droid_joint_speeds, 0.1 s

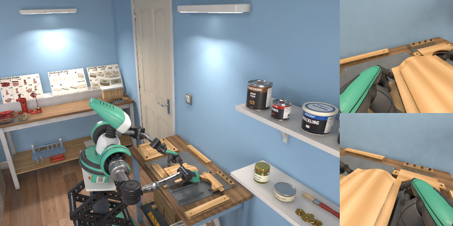R joints 99 94 -88 112 110 -43 14, 513 -327 51, -4 50 -87, 100 7 0, 66, tips 17 -9 123, 15 101 125, 6 43 75, -10 40 66, -21 39 60. L joints 87 17 -78 111 35 -79 105, 502 -146 50, 4 -50 -87, -100 -8 0, 64, tips 18 9 123, 15 -96 126, 6 -44 74, -10 -40 66, -22 -39 59. Torso joints 135. Base. Camera -116 -1568 1089, 35 86 -38, 92 -39 -2

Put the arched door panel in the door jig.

[0.00, -0.02, 0.00, -0.01, -0.01, 0.00, 0.01, 0.34, 0.000, 0.000, 0.000, 0.004, -0.015, -0.003, 0.000, 0.000, 0.000, 0.000, 0.000, 0.000, 0.000, 0.000, 0.000, 0.00, -0.01, 0.00, -0.03, 0.00, 0.02, -0.01, 0.33, 0.000, 0.000, 0.000, 0.000, 0.000, 0.000, 0.000, 0.000, 0.000, 0.000, 0.000, 0.000, 0.000, 0.000, 0.000, 0.000, -0.002, 0.042, 0.01]
